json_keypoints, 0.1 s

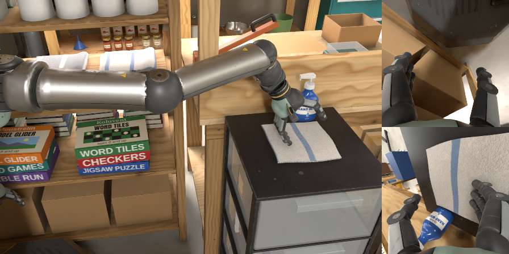R 671 -723 937, 39 -42 -82, -56 60 -57, 103, tips 0 -61 145, 23 60 147, 0 60 147, -23 60 147. L 98 244 439, 9 0 -100, -97 21 -9, 126, tips 0 75 145, 23 -74 147, 0 -74 147, -23 -74 147. Camera -237 -1004 1571, 64 50 -58, 61 -79 -1
{"right": {"points": [624.3, -672.8, 1035.7, 705.4, -760.1, 972.4, 636.7, -685.8, 902.0], "thumb": [0.0, -61.2, 145.2], "index": [23.0, 59.8, 147.0], "middle": [0.0, 59.8, 147.0], "ring": [-23.0, 59.8, 147.0]}, "left": {"points": [86.9, 244.4, 558.2, 26.6, 259.8, 432.3, 168.8, 228.6, 445.2], "thumb": [0.0, 75.3, 145.1], "index": [23.0, -73.6, 146.7], "middle": [0.0, -73.6, 146.7], "ring": [-23.0, -73.6, 146.7]}}

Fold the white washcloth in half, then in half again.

{"right": {"points": [624.4, -672.5, 1030.0, 705.6, -759.9, 966.8, 636.7, -685.4, 896.2], "thumb": [0.0, -61.1, 145.5], "index": [23.0, 60.2, 146.9], "middle": [0.0, 60.2, 146.9], "ring": [-23.0, 60.2, 146.9]}, "left": {"points": [86.7, 244.5, 558.0, 26.6, 259.8, 432.0, 168.7, 228.5, 445.1]}}
